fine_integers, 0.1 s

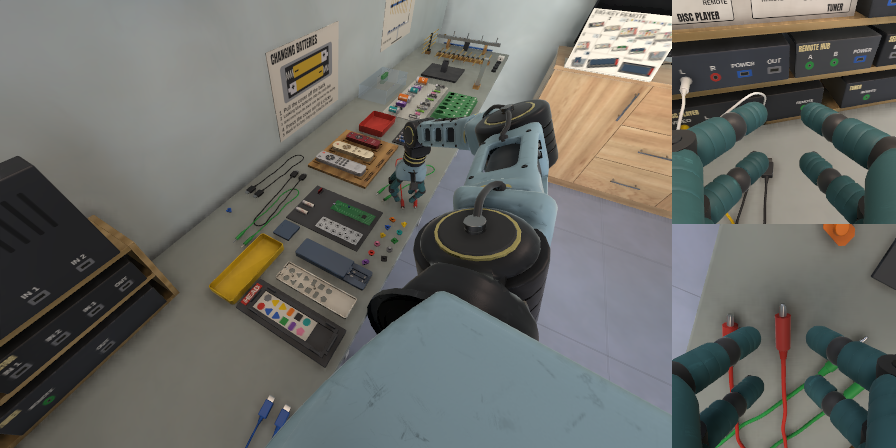R 295 -708 843, 3 -6 -100, 87 50 0, 27, tips 18 -22 131, 19 21 131, -19 22 131, -19 -22 131. L 344 403 1010, 94 -17 -31, -17 -98 0, 20, tips 19 18 131, 19 -18 131, -19 -18 131, -19 19 131. Base. Head -54 49. Camera 96 -65 1431, 38 -54 -75, -81 -58 0
29549,-70829,84347,15405,26714,-547,2692,1850,-2173,13124,1857,2139,13105,-1857,2165,13132,-1857,-2172,13129,34354,40318,101005,24551,-2182,17804,1979,1853,1788,13089,1857,-1811,13096,-1857,-1818,13085,-1857,1856,13083,0,0,0,-9479,8500

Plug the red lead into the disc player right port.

29533,-70569,84425,15725,27218,-37,2924,1850,-2284,13131,1857,2285,13126,-1857,2334,13135,-1857,-2342,13135,34352,40327,101002,24549,-2171,17798,1944,1853,1803,13094,1857,-1782,13129,-1857,-1893,13089,-1857,1894,13084,8,3,-5,-9473,8500
